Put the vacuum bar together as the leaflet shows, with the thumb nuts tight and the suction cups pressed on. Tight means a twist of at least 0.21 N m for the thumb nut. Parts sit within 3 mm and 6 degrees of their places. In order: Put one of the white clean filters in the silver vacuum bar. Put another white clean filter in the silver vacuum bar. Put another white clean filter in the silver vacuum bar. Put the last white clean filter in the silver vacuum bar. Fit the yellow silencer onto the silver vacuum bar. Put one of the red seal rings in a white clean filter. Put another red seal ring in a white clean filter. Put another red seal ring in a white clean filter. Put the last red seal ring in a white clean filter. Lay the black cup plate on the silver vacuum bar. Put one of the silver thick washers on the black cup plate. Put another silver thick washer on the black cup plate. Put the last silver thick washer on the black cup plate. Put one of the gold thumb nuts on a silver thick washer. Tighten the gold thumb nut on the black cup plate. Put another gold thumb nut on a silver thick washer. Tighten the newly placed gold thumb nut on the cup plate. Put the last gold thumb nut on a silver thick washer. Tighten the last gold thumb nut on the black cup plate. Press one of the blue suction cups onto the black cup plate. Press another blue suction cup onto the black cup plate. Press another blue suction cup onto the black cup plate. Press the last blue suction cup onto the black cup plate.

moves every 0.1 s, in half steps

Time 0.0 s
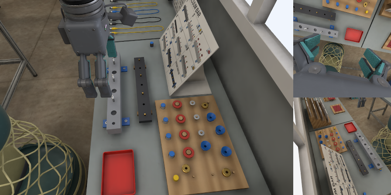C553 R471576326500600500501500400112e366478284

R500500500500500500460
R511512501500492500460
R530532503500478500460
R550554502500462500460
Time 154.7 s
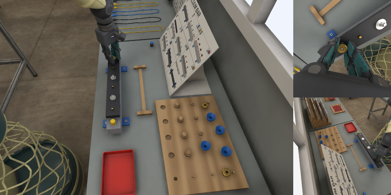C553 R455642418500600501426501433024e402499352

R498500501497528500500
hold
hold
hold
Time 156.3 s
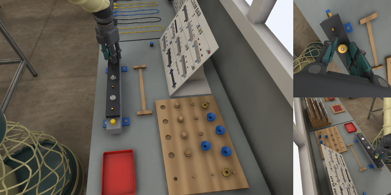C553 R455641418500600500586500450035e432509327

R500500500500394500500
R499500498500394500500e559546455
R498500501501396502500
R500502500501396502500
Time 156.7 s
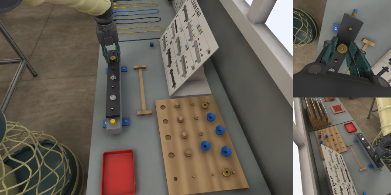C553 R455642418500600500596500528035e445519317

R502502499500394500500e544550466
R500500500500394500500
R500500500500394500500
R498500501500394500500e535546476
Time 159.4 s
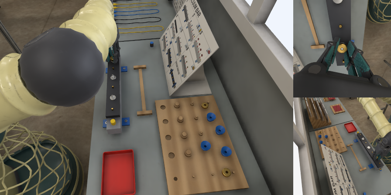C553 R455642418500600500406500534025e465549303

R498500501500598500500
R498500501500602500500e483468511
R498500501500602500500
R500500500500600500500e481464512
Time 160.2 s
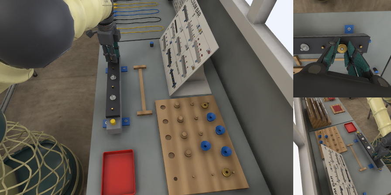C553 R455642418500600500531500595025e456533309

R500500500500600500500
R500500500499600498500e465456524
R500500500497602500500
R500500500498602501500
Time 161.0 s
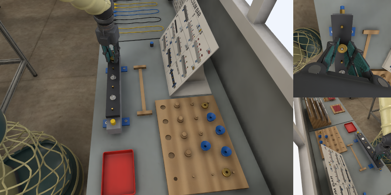C553 R455642418500600501596500473025e439514322

R498500501499578498500
R500500500500578500500
R498500501500578500500
R498500501499578498500e454472538
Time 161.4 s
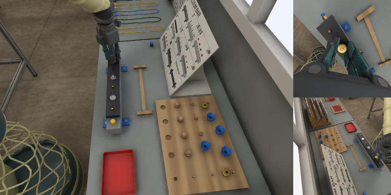C553 R455642418500600501564501423025e429507329

R498500501499578498500
R498500501498576501500
R498500501498558501500
R498500501499538498500
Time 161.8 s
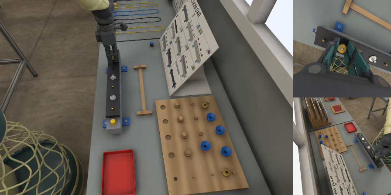C553 R455642418500600501517501401025e421503336

R498500501499528498500
R500500500500492500500
hold
hold
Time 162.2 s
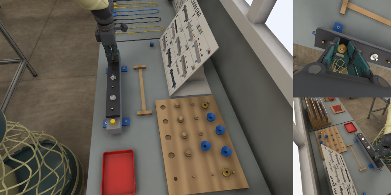C553 R456642418500600500513500401025e419502337

hold
hold
R498500501500498500514
R498500501500498500513
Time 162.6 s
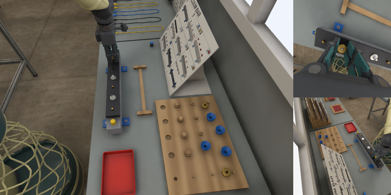C553 R456642418500600500514500401028e419502337

hold
hold
hold
hold
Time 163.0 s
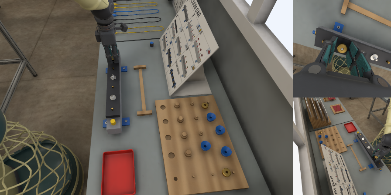C553 R455642418500600500514500401038e419503337

R502480499
R505462494500498500500
R519468473500494500500
R536486448500488500504e527500444
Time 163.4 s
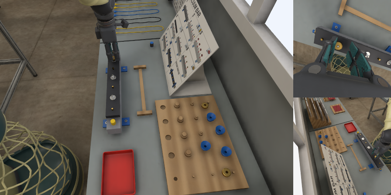C553 R458636414500600500518500402038e419500332

R555498430501484502500
R565502417501480502500
R567508413498478501497
R568510415497478500500e541518426
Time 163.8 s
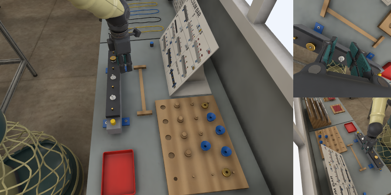C553 R473637396499600501533501405039e428502316

R571514415499478498500e540522424
R571516415499478498500e539526425
R572514417499478498500
R575514420499480498500
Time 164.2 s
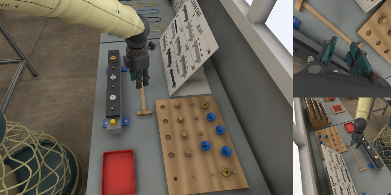C553 R489640377499600501548501412039e437508298

R581514425499480498500
R587514433500478500500e541544441
R596516447500478500500e545552453
R599518462499478498500e545556476
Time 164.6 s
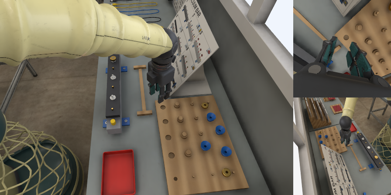C553 R509644364499600501562501422039e446518285

R603516479499478498500e544558494
R607514491499480498500e546562508
R611514501499480498500e546564520
R612518505500478497500e545568529
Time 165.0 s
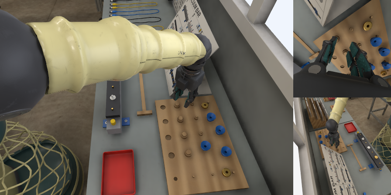C553 R533647361498600500574501433039e456532286

R610522509500478497500e544572534
R603524509500480497500e542574541
R577530512500486497500e532562539
R547534512500492497500e521546531
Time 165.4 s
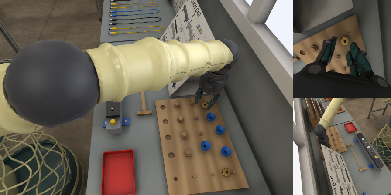C553 R553654363498600500582501443039e465548294

R521520511500496497500e511524517
hold
hold
hold
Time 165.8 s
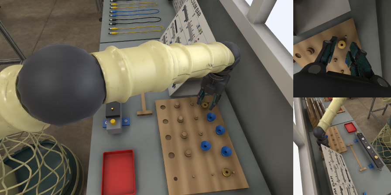C553 R554655363499600500583501444039e467551296

hold
hold
hold
R497498502
hold
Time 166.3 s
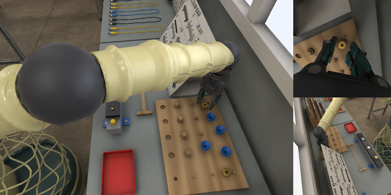C553 R554655364500600500583500444039e467551296

hold
hold
R498508501
R498518501500502500500
R498522501
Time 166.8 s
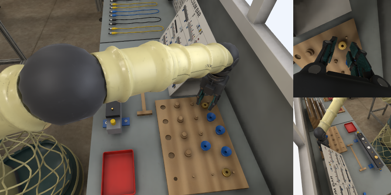C553 R554657364499600500582500443039e467552296

R498520501
R497516500
R497512500
R499508498
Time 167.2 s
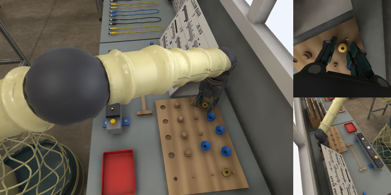C553 R554661364499600500582500443039e468553297

hold
hold
R498498501499500498461
hold
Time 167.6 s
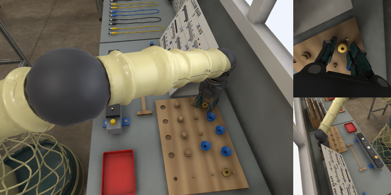C553 R554662364500600500582500443038e468553297

R498498501500500500500
hold
hold
hold
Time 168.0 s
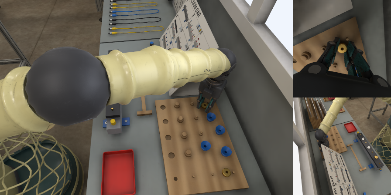C553 R554662364500600500582500443024e468553297

R490478500500494500500
R477460500500482500500
R450452498500456500500
R425458497500430500500e480462437
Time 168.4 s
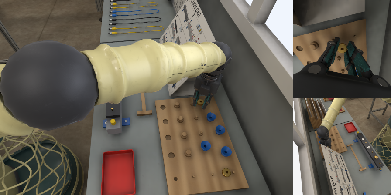C553 R546654363500600500594500465024e465547292

R414466496500420500500e479466430
R409470496500416503500e481472432
R409474496500416503500e481478436
R411476495498416501500e481486436
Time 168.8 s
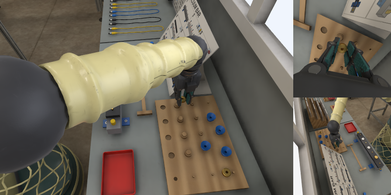C553 R527648362501600500596499527024e460540277

R411478495498416501500
R411478502500416503500
R411476512500416503500
R413474518501416502500e490500464
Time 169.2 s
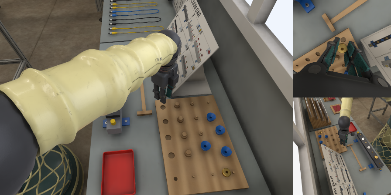C553 R507643364501600500560500580024e456538266

R413474524500416503500e495504471
R415476527498416501500e497502482
R417478536500416500500e499500496
R419478542501416502500e502502506
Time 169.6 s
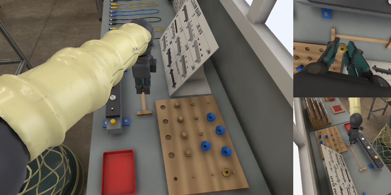C553 R489638370501600500500500600024e455538262

R422478547500416503500e505500516
R422480550500416503500e507500525
R424482553500416500500e509502528
R427484553500416500500e510504533
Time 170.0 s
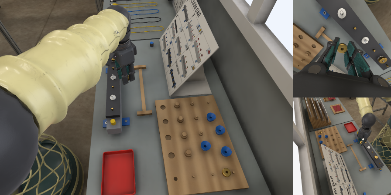C553 R472634381501600500440501580024e457537267

R426492551500418503500e511506537
R428502547501424502500e512506539
R444518535501452502500e511508534
R467526523501480502500
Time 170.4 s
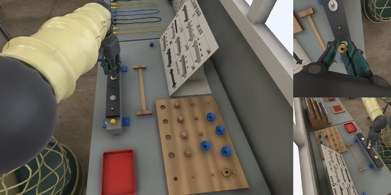C553 R459636390500600500411500545024e459538276

R487520510
R497506502
hold
hold
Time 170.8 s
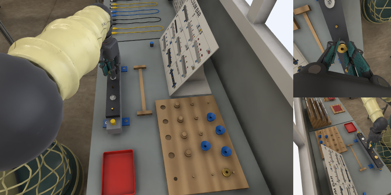C553 R458637391500600500410500544024e459539277

R500500500
R500502500
R500504500
R498506501
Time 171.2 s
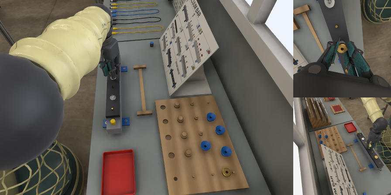C553 R458638391500600500410500544024e460539277

R498508501
R500510500
R500510500
R500512500
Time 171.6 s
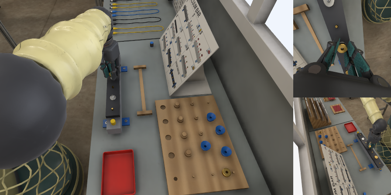C553 R458640391500600500410500544024e460540278

R500508500
R498502501
hold
hold
R498502501500544500500e495488506
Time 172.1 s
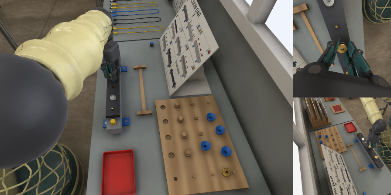C553 R458641391500600500410500544024e460540278

R498502501500588500500
R498502501500604500500e481464517
R498502501500606500500
R498502501500608500500e477460523
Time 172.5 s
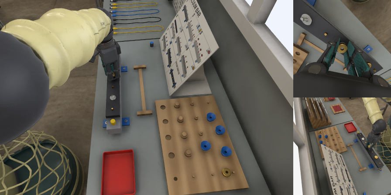C553 R458641391500600501463499593024e456533281

R498502501498608501500
R498502501500608500500e472458526
R498502501500608500500
R498502501498608501500
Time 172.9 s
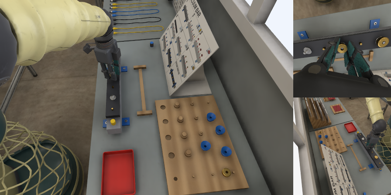C553 R458641391500600501543500590024e450523287

R498502501498608501500e462450536
R498502501500608500500
R498502501500608500500e454450545
R498502501497608500500
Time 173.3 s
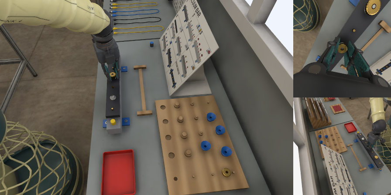C553 R458641391500600501596500529024e441512295

R498502501498608501500e448452554
R498502501498606501500
R498502501498608501500e442456562
R498502501498608501500
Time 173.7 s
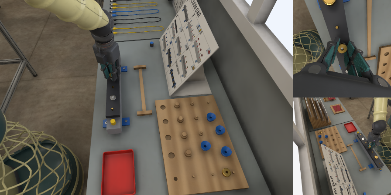C553 R458641391500600501586501449024e429501307

R498502501498608501500e438464567
R498502501498608501500
R498502501498606501500e438474570
R498502501497606500500e438480570
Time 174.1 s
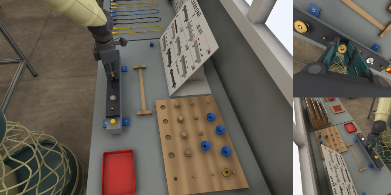C553 R458641391499600501521501402024e415494322

R498502501497608500500
R498502501498608501500
R497502502498606501500
R497502502497606500500e438498577
